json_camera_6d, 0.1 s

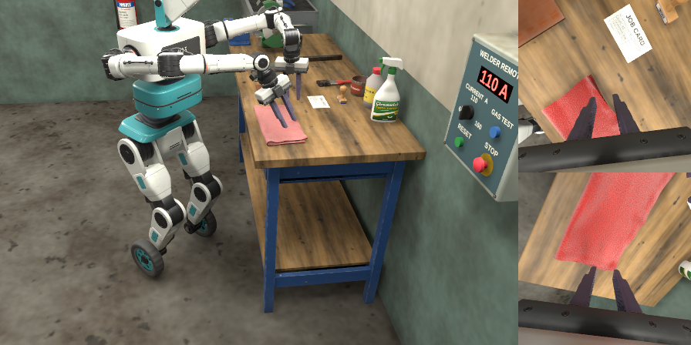R 112 -194 1701, 43 74 51, 77 -60 22, 35. L 142 -322 1903, 8 78 62, 96 11 -25, 35. Camera 1763, 1 -83 -55
{"right": {"position": [0.112, -0.194, 1.701], "rotation": [-0.471, -0.301, 0.829, 0.770, -0.599, 0.220], "gripper": 0.035}, "left": {"position": [0.142, -0.322, 1.903], "rotation": [0.266, -0.614, 0.743, 0.961, 0.108, -0.254], "gripper": 0.035}}

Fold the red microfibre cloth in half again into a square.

{"right": {"position": [0.096, -0.193, 1.698], "rotation": [-0.576, -0.193, 0.794, 0.680, -0.652, 0.334], "gripper": 0.035}, "left": {"position": [0.143, -0.309, 1.880], "rotation": [0.401, -0.617, 0.677, 0.908, 0.173, -0.381], "gripper": 0.035}}
